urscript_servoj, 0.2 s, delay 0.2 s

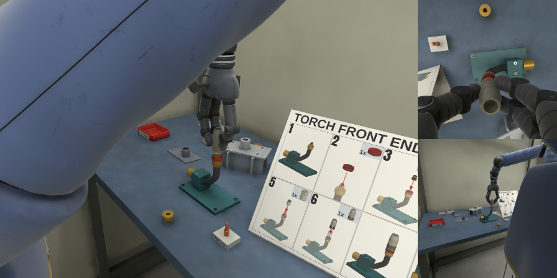R joints 131 12 -108 116 -65 32 104, 584 90 183, 0 -1 -100, 0 100 -1, 15, tips 0 -19 176, 15 18 178, -15 19 178. Torso joints 555. Camera 212 -502 495, 46 79 -41, 87 -49 2
servoj([2.2865, 0.2167, -1.8880, 2.0210, -1.1295, 0.5625, 1.8156])
rq_move(230)
set_thumb([0.000, -0.019, 0.176])
set_index([0.015, 0.018, 0.178])
set_middle([-0.015, 0.019, 0.178])
set_torso([0.555])

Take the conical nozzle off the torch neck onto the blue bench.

servoj([2.3583, 0.2111, -1.8547, 1.9868, -1.1546, 0.6599, 1.8015])
rq_move(254)
set_thumb([0.000, 0.004, 0.166])
set_index([0.015, 0.000, 0.171])
set_middle([-0.015, -0.002, 0.170])
